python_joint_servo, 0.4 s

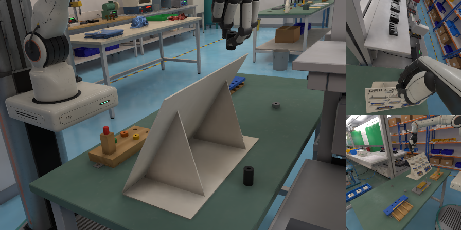R joints -7 25 66 -32 85 12, 711 92 337, -26 20 -94, 85 -41 -33, 14, tips 21 47 176, 33 83 177, 9 83 178, -14 61 79, -31 59 72. Torso joints 505. Base. Camera 1080 -646 465, -57 73 -37, 81 59 -7
arm.servo_j([-0.127, 0.443, 1.154, -0.561, 1.484, 0.203])
arm.gripper.move(0.014)
arm.move_thumb(0.021, 0.047, 0.176)
arm.move_index(0.033, 0.083, 0.177)
arm.move_middle(0.009, 0.083, 0.178)
arm.move_ring(-0.014, 0.061, 0.079)
arm.move_little(-0.031, 0.059, 0.072)
torso.move(0.505)
base.move(0.000, 0.000, 0.000)

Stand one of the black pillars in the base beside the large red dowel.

arm.servo_j([-0.292, 0.256, 1.463, -0.613, 1.340, 0.396])
arm.gripper.move(0.000)
arm.move_thumb(0.022, 0.057, 0.173)
arm.move_index(0.032, 0.078, 0.175)
arm.move_middle(0.009, 0.077, 0.175)
arm.move_ring(-0.014, 0.062, 0.079)
